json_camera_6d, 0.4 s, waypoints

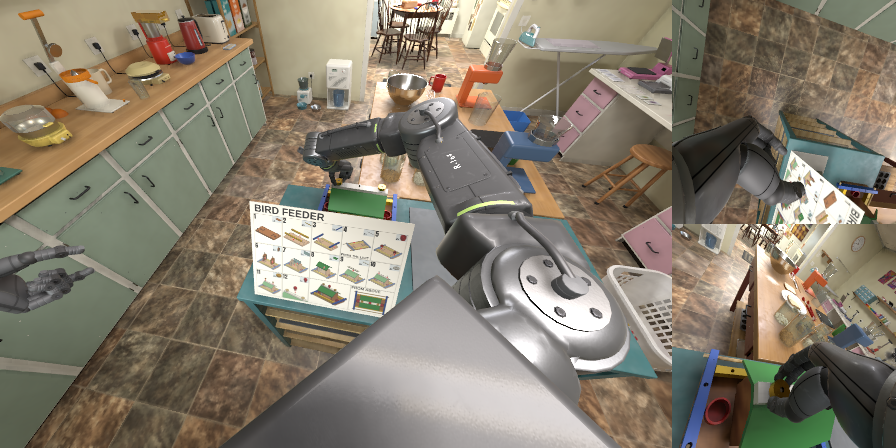R 9 -150 776, 0 61 79, 71 -56 43, 18, tips 13 24 104, 20 54 105, 5 55 105, -8 36 47, -18 35 42. L -424 64 370, 60 -30 74, 32 -76 -57, 25, tips 13 -13 105, 13 -66 106, 6 -37 62, -8 -34 56, -18 -33 50. Base. Head -35 52. Camera 688, 0 -61 -79
{"right": {"position": [0.009, -0.150, 0.776], "rotation": [-0.705, -0.561, 0.434, 0.709, -0.557, 0.432], "gripper": 0.018, "thumb": [0.013, 0.024, 0.104], "index": [0.020, 0.054, 0.105], "middle": [0.005, 0.055, 0.105], "ring": [-0.008, 0.036, 0.047], "little": [-0.018, 0.035, 0.042]}, "left": {"position": [-0.424, 0.064, 0.370], "rotation": [-0.730, -0.583, 0.357, 0.325, -0.755, -0.569], "gripper": 0.025, "thumb": [0.013, -0.013, 0.105], "index": [0.013, -0.066, 0.106], "middle": [0.006, -0.037, 0.062], "ring": [-0.008, -0.034, 0.056], "little": [-0.018, -0.033, 0.050]}, "base": [0.000, 0.000, 0.000], "head": [-0.611, 0.906]}

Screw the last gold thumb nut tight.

{"right": {"position": [0.009, -0.150, 0.776], "rotation": [-0.706, -0.559, 0.435, 0.708, -0.558, 0.432], "gripper": 0.025, "thumb": [0.013, 0.020, 0.105], "index": [0.020, 0.058, 0.105], "middle": [0.005, 0.059, 0.106], "ring": [-0.008, 0.037, 0.047], "little": [-0.018, 0.035, 0.042]}, "left": {"position": [-0.423, 0.064, 0.370], "rotation": [-0.730, -0.583, 0.357, 0.326, -0.756, -0.568], "gripper": 0.024, "thumb": [0.013, -0.013, 0.105], "index": [0.013, -0.066, 0.106], "middle": [0.005, -0.037, 0.062], "ring": [-0.008, -0.034, 0.055], "little": [-0.018, -0.033, 0.050]}, "base": [0.000, 0.001, 0.000], "head": [-0.608, 0.907]}
